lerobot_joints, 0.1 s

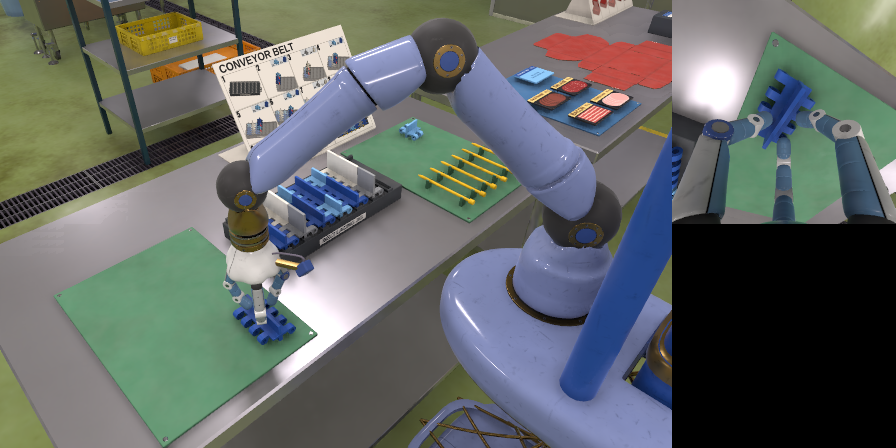R joints -34 40 21 90 -17 54 -27, 401 384 52, 0 -1 -100, 4 100 -1, 31, tips 0 -24 147, 21 12 146, -20 11 146. Torso joints 530. Base. Camera -137 717 725, 56 -54 -62, -69 -72 0
{"j1.pos": -33.6, "j2.pos": 40.2, "j3.pos": 21.5, "j4.pos": 89.9, "j5.pos": -17.3, "j6.pos": 53.5, "j7.pos": -27.0, "grip.pos": 22, "thumb_x.pos": 0.0, "thumb_y.pos": -23.9, "thumb_z.pos": 146.7, "index_x.pos": 20.6, "index_y.pos": 12.2, "index_z.pos": 146.5, "middle_x.pos": -20.3, "middle_y.pos": 11.4, "middle_z.pos": 146.2, "t1.pos": 530.0, "forward.pos": 0.0, "left.pos": 0.0, "turn_left.pos": 0.0}

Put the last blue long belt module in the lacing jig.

{"j1.pos": -33.9, "j2.pos": 41.3, "j3.pos": 21.1, "j4.pos": 90.4, "j5.pos": -17.8, "j6.pos": 52.0, "j7.pos": -26.6, "grip.pos": 22, "thumb_x.pos": 0.0, "thumb_y.pos": -23.9, "thumb_z.pos": 146.7, "index_x.pos": 20.7, "index_y.pos": 12.3, "index_z.pos": 146.4, "middle_x.pos": -20.4, "middle_y.pos": 11.3, "middle_z.pos": 146.1, "t1.pos": 530.0, "forward.pos": 0.0, "left.pos": -0.2, "turn_left.pos": 0.0}
